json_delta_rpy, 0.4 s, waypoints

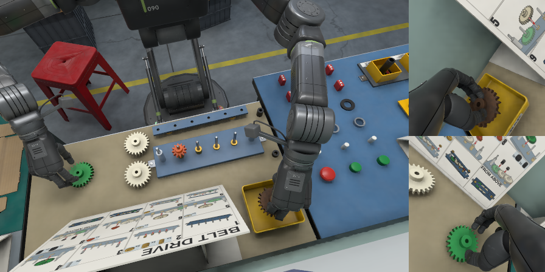R 532 -363 50, 0 0 -100, 100 9 0, 39, tips 15 20 124, 24 74 125, 6 74 125, -10 40 66, -22 39 59. L 747 144 76, 0 0 -100, -90 43 0, 17, tips 15 -29 124, 24 -60 124, 7 -62 125, -10 -42 56, -22 -42 51. Base. Camera 838 -24 673, -45 6 -89, 23 97 -5

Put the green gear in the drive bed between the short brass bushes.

{"right": {"position": {"x": -0.1, "y": 2.1, "z": -0.7}, "thumb": {"thumb_x": -0.1, "thumb_y": 0.2, "thumb_z": 0.0}, "index": {"index_x": 0.0, "index_y": -0.2, "index_z": 0.0}, "middle": {"middle_x": 0.1, "middle_y": -0.7, "middle_z": 0.0}, "ring": {"ring_x": -0.1, "ring_y": 0.0, "ring_z": -0.7}, "little": {"little_x": 0.2, "little_y": 0.0, "little_z": 0.0}}, "left": {"position": {"x": -0.7, "y": -0.3, "z": -0.3}, "grip": 0.02, "thumb": {"thumb_x": 1.2, "thumb_y": -23.4, "thumb_z": -8.1}, "index": {"index_x": -1.8, "index_y": 8.9, "index_z": -3.1}, "middle": {"middle_x": -1.3, "middle_y": 13.0, "middle_z": -5.1}, "ring": {"ring_x": -0.1, "ring_y": -0.3, "ring_z": -0.1}, "little": {"little_x": 0.8, "little_y": 0.8, "little_z": 0.4}}, "base": {"forward": 0.2, "left": 0.0, "turn_left": 0.0}}
